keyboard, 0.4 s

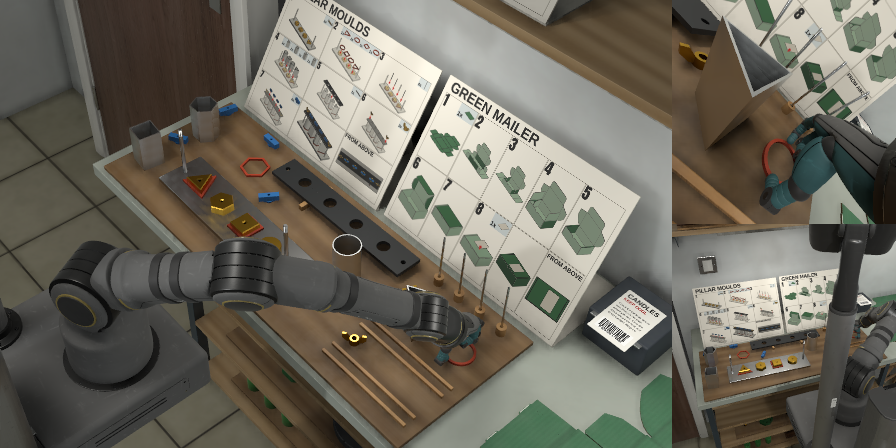R 219 1339 1023, 1 100 0, 76 0 65, 32, tips 13 9 92, 13 69 92, 5 37 57. Base. Camera 1349, 1 71 70, 100 -1 0

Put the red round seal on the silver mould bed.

> r6 w1 x15 thumb 1 1 -1 middle 0 1 -2
